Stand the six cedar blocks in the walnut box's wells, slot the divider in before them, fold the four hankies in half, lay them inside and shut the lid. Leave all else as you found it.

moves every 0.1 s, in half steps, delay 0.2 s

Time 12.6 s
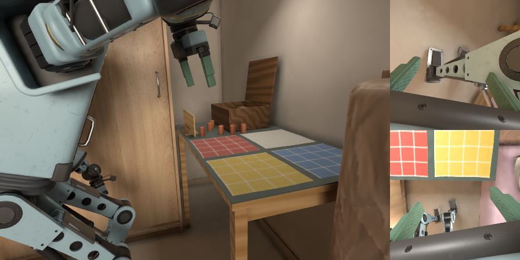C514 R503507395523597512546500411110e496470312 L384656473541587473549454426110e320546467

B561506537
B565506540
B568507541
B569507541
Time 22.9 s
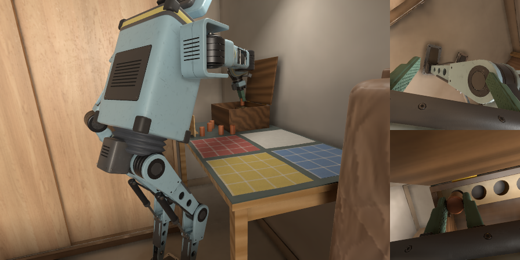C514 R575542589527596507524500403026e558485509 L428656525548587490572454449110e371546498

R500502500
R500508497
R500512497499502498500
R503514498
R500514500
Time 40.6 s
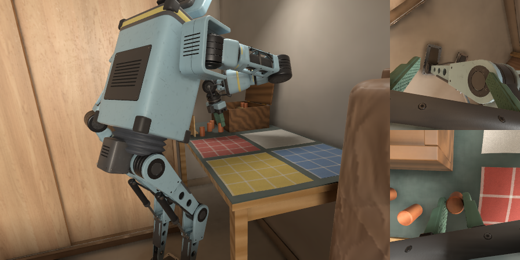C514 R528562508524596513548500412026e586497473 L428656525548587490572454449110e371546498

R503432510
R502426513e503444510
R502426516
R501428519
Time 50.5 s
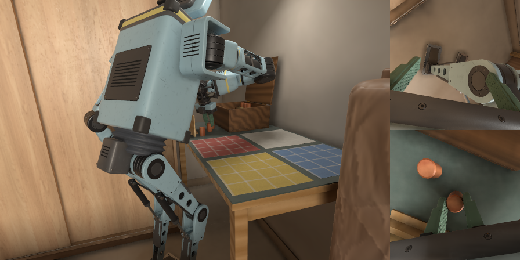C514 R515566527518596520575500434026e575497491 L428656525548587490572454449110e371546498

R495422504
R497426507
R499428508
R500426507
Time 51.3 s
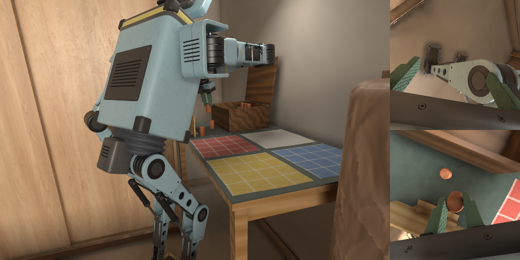C514 R514537529518596521575500434026e576482492 L428656525548587490572454449110e371546498

R556458533500518500500
R584486531500522500500
R597502531500524500500
R598504533500526500500
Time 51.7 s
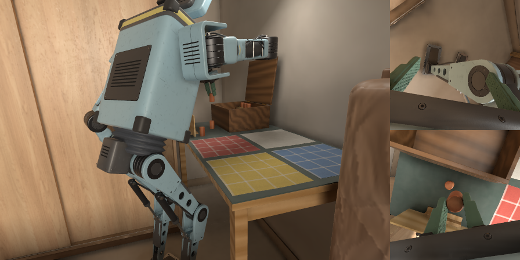C514 R522526536520596519568500427026e578474490 L428657525548587490572454449110e371546498

R597502531502526499500e523498461
R594502528502526499500e518496467
R594502528502524499500
R594504528500524500500
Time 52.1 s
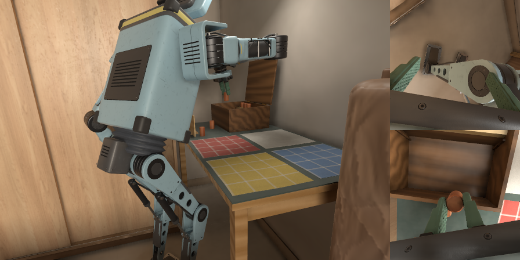C514 R543526542523596515553500415026e584475480 L428656525548587490572454449110e371546498

R596502530500526500500
R597500531502526499500
R597498531502524499500
R591504530500524500500
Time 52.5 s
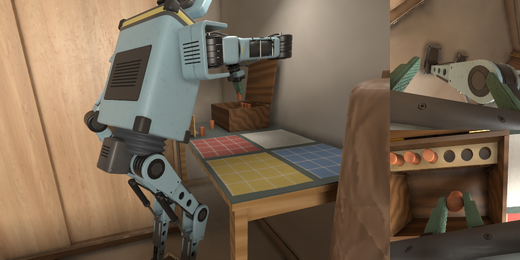C514 R564527549525596510536500407026e587475476 L428656525548587490572454449110e371546498

R567528531
R538554529500504497500
R516556518500500497500
R504542509
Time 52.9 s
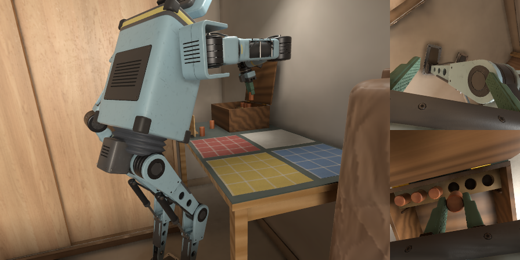C514 R581531555526596506524500403026e586477477 L428656525548587490572454449110e371546498

R501534502
R502532499
R502522499
hold
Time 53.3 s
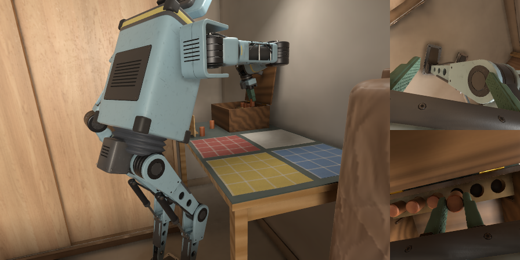C514 R582540557527596506524500403026e586482479 L428656525548587490572454449110e371546498

hold
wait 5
R501504502
R502510503501500502500
R501516502
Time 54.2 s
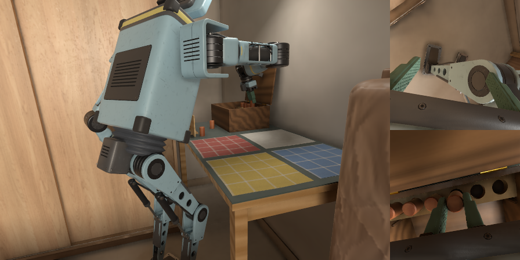C514 R582542557527596507524500403026e586483478 L428656525548587490572454449110e371546498

R502518499
R500518500
R501520502
R501516502
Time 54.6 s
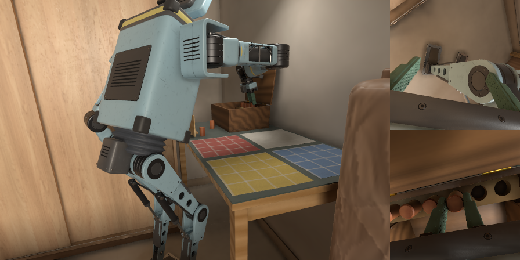C514 R583545557526596507524501403026e586485478 L428656525548587490572454449110e371546498

R498514501
R498510501
hold
hold
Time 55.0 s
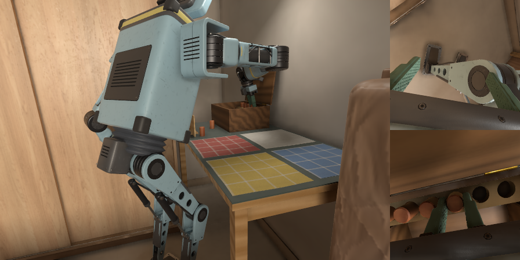C514 R583548557527596507524500403026e585486478 L428656525548587490572454449110e371546498

R498502501500500500515
R498502501500500500506
hold
hold
hold
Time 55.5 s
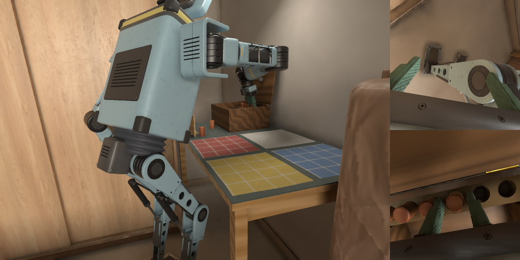C514 R583548557527596506523500403041e585487479 L428656525548587490572454449110e371546498

hold
hold
hold
hold
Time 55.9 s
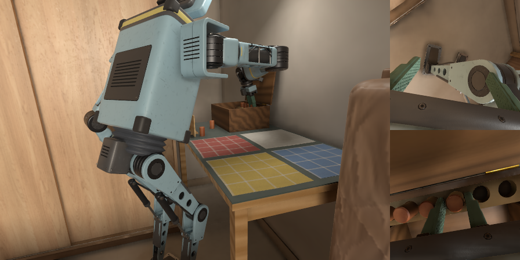C514 R582548557527596507524500403032e585487479 L428656525548587490572454449110e371546498

hold
R502488499
R503476498
R503470498
R500466497
R494450499
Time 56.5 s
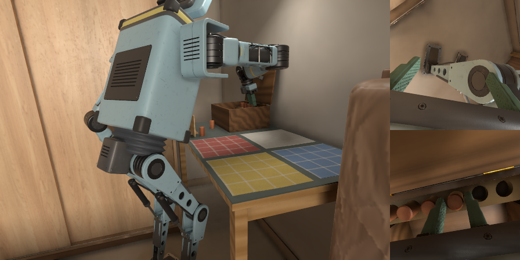C514 R583545557527596507524500403032e585485478 L428656525548587490572454449110e371546498

R483440497500500500514
R453458490500498500500
R420486482500494500500
R403502479500492500500e494494512
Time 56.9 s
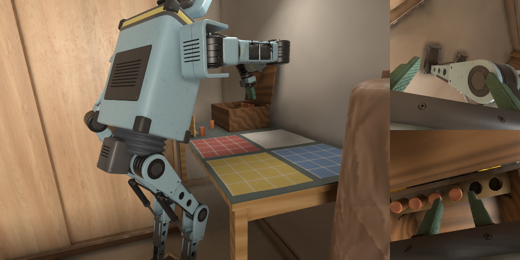C514 R580535556527596507524501403046e586481478 L428656525548587490572454449110e371546498

R402502477500492500500
R402504477498492501500
R402504477498492501500
R405504478498492501500
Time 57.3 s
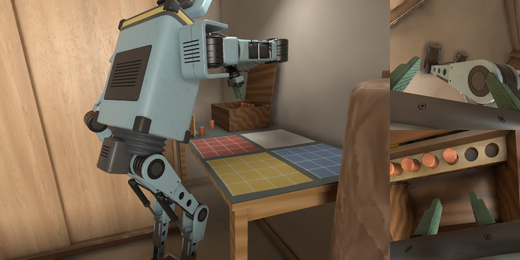C514 R560534551527596509529501404046e585479480 L428656525548587490572454449110e371546498

R406500479500492500500
R407500481500492500500
R405498482500494500500
R405500482498494501500
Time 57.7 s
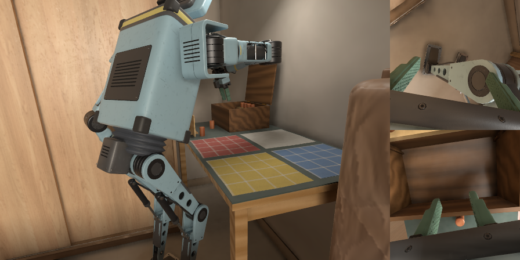C514 R539535547526596510535501406046e581480486 L428656525548587490572454449110e371546498

R411506483498492501500
R446538490
R483572497
R502590499
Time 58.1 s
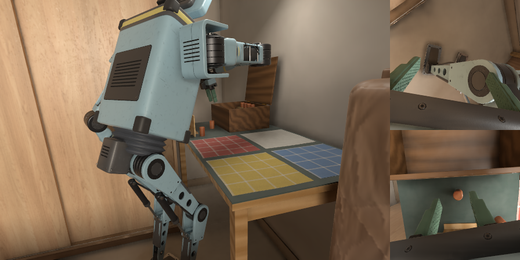C514 R520536543525596511540500408046e573481496 L428656525548587490572454449110e371546498

R502588499
R502572499
R500554500
R501542502
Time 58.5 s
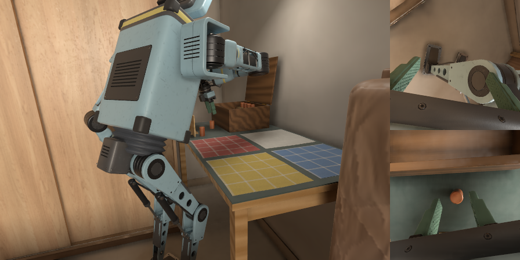C514 R520554543525596511540500408046e571490497 L428656525548587490572454449110e371546498

R498538501
R497534500
R497530500
R500518500
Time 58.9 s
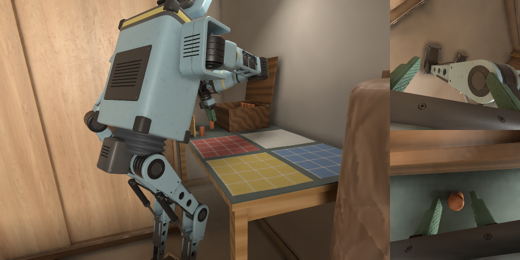C514 R520563543525596511540500408046e570496497 L428656525548587490572454449110e371546498

R500506500
hold
R500500500
R500500500500500500473
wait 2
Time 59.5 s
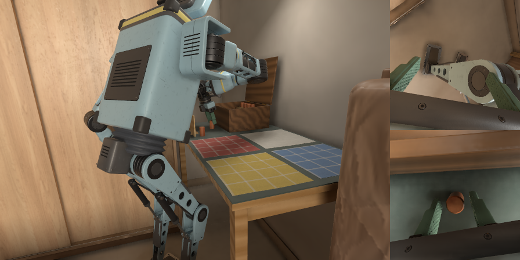C514 R519566543525596511540500408046e570498497 L428656525548587490572454449110e371546498

hold
hold
hold
R500482500500500500490
R500466500
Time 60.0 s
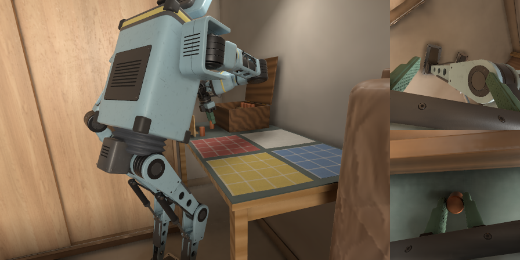C514 R519566543525596511540500408026e570498497 L428656525548587490572454449110e371546498

R500458500
R500458500
R502444499
R502432499
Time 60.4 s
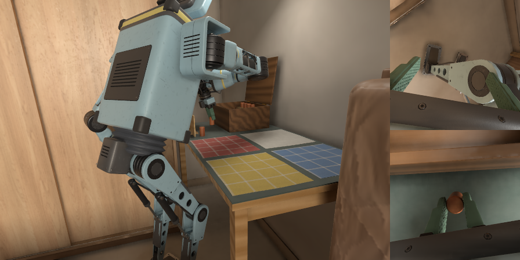C514 R519559543525596511540500408026e570495497 L428656525548587490572454449110e371546498

R503428500
R501430502
R500430503
R501426504e501450502
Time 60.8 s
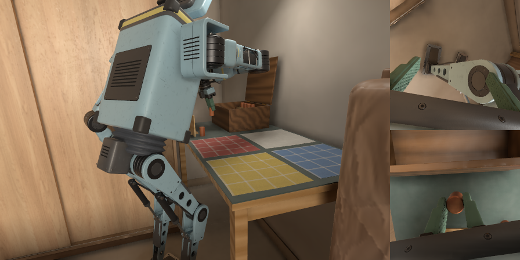C514 R520545543525596511540500408026e572488497 L428656525548587490572454449110e371546498

R511424515e499426498
R525430524500502500500e501426492
R550458518500506500500e520464476
R574488500500506500500e537496459
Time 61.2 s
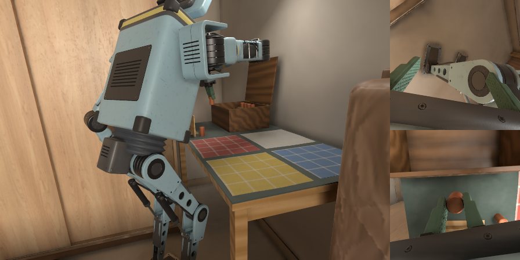C514 R521529545526596511540500408026e572476497 L428656525548587490572454449110e371546498

R590500491500506500500e544502446
R593498492502508499500
R593504492500508500500
R590504491500506500500
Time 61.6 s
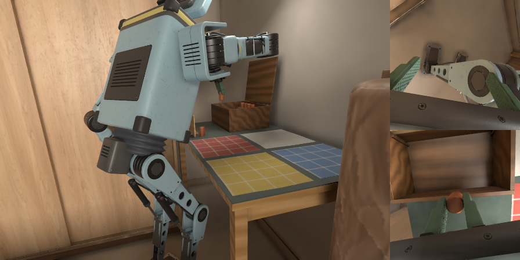C514 R537526546526596510535500406026e578471489 L428656525548587490572454449110e371546498

R592500490500508500500
R593500492499508498500
R594502493499508498500
R592502495502508499500
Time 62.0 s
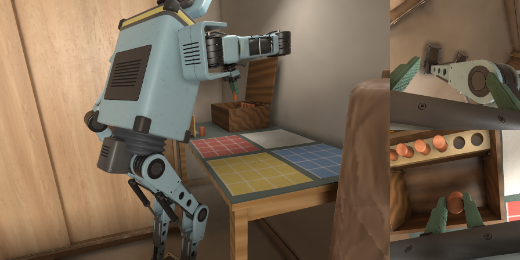C514 R557526544526596508530500405026e586472477 L428656525548587490572454449110e371546498

R592502495502506499500
R589506497500506500500
R570530511
R546554526
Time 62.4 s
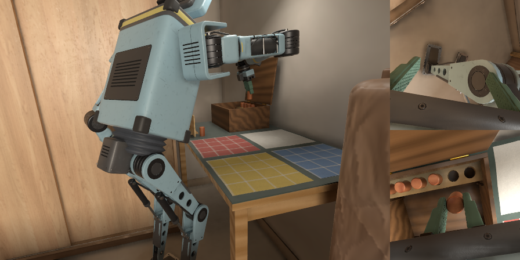C514 R577527542527596507525500403026e590473468 L428656525548587490572454449110e371545498

R522556521
R507542510
R498534501
R500532500
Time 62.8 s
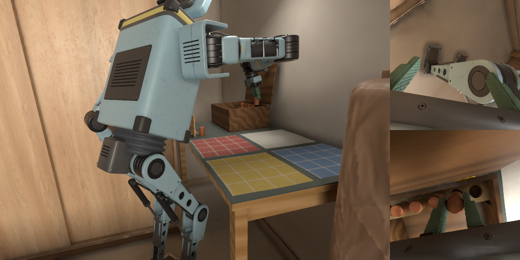C514 R586537546527596506524500403026e590478468 L428657525548587490572454449110e371546498

R500520500
hold
R500500500
hold
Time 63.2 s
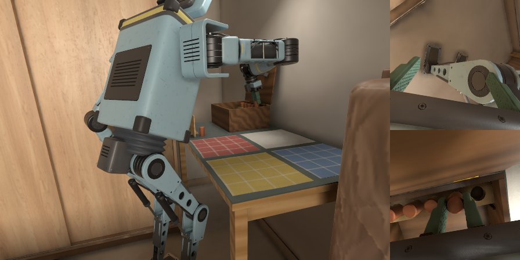C514 R586542546527596507524500403026e590481468 L428656525548587490572454449110e371546498

R500502500
R500508500
R497514500
R497516500
R497516500
R500516500
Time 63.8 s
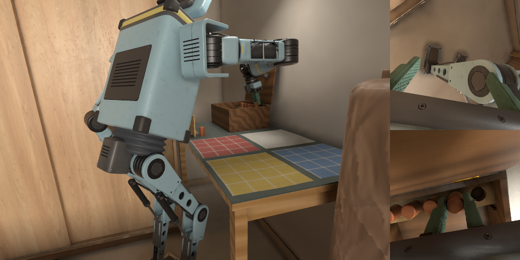C514 R586543546527596507524500403026e590482468 L428656525548587490572454449110e371546498

R500516500
R500516500
R500514500
R500508500
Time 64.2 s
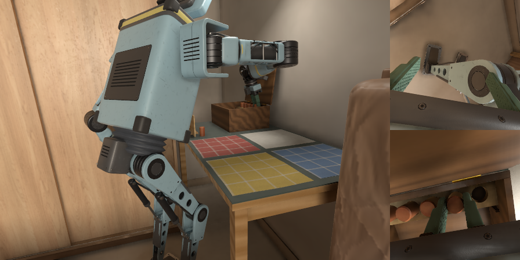C514 R586547546527596507524500403026e590484468 L428656525548587490572454449110e371546498

hold
hold
R498502501500502500515
R498502501500502500506
hold
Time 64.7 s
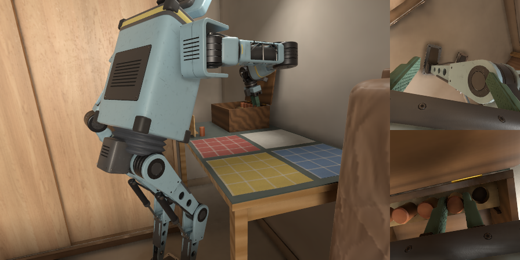C514 R586548546527596507524500403026e590485469 L428656525548587490572454449110e371545498

hold
hold
hold
R502476499
R499452498
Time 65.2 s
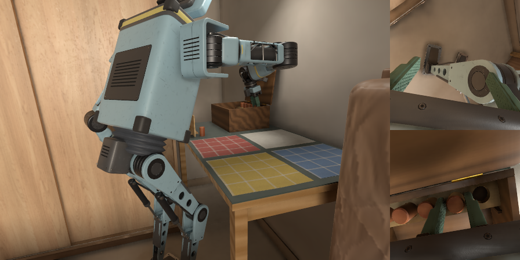C514 R585549546527596507523500403032e590485469 L428656525548587490572454449110e371546498

R490434497
R481436494498496501510
R471456491500484500500
R466486487500472500500
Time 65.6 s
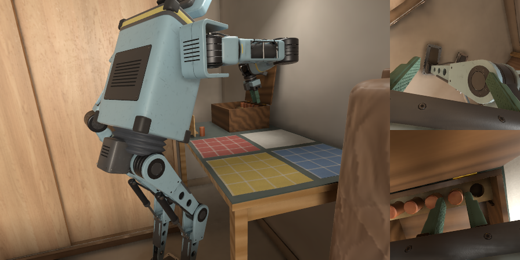C514 R584538546527596507523500403032e590481468 L428656525548587490572454449110e371545498

R463500487500464500500
R462500488500462500500
R461500487500462500500
R459500488498464501500
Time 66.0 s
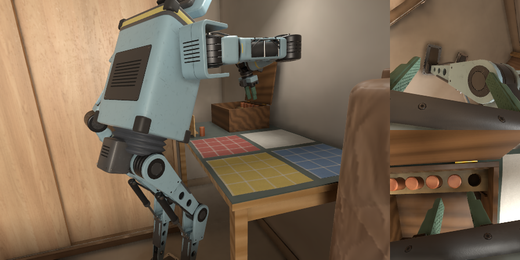C514 R577535543525596512544500410042e591478465 L428656525548587490572454449110e371546498

R459500488498464501500
R458500486500462500500
R459500485500462500500
R459500485500464500500
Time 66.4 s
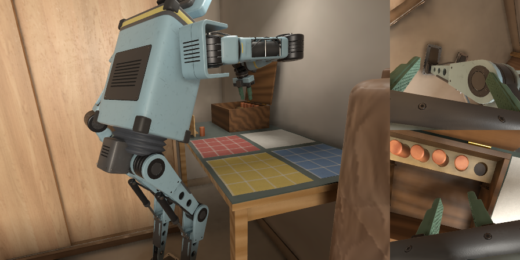C514 R568535540521596518567500425042e592478462 L428656525548587490572454449110e371545498

R459502485498464501500
R459502485498464501500
R459502485501464502500
R459502485501462502500
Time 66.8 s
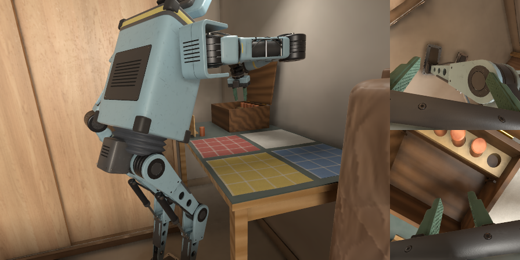C514 R559535537515596523585500447042e593479460 L428656525548587490572454449110e371545498

R458502483500462500500
R458500483500464500500
R457500485500464500500
R457500485500464500500
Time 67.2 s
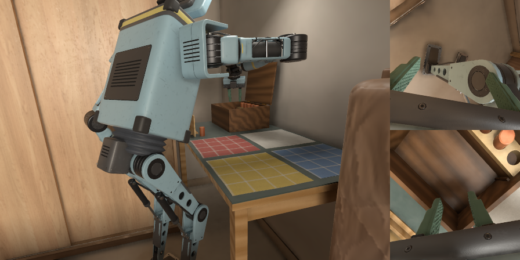C514 R550535534508596527596500472042e593479458 L428656525548587490572454449110e371545498

R457500485498462501500e500494503
R458500483498462501500
R459498485500464500500
R458498483500464500500
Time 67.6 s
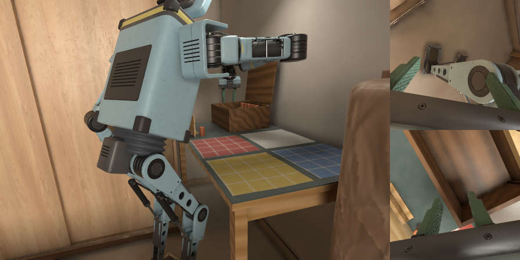C514 R541535530500596527600500499042e593479458 L428656525548587490572454449110e371545498

R458500483500462500500
R459502485500462500500
R459502485500464500500
R458500483500464500500
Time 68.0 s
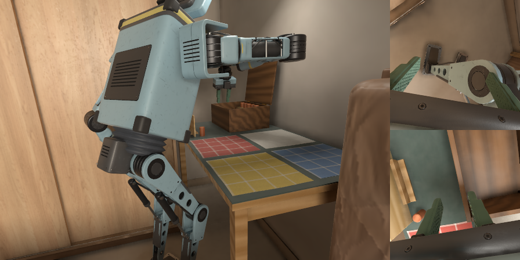C514 R532535527493596527596500527042e593479460 L428656525548587490572454449110e372545498

R460498482500464500500
R460498482498462501500e496494515
R460500482498462501500
R461500484500464500500
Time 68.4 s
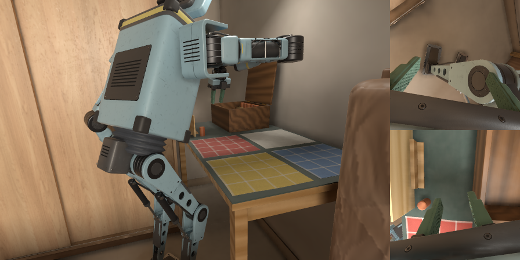C514 R523535523486596524585500552042e592480462 L428656525548587490572454449110e372545498

R460500482500464500500
R459502481500462500500
R459504481500462500500
R461506481500466500500
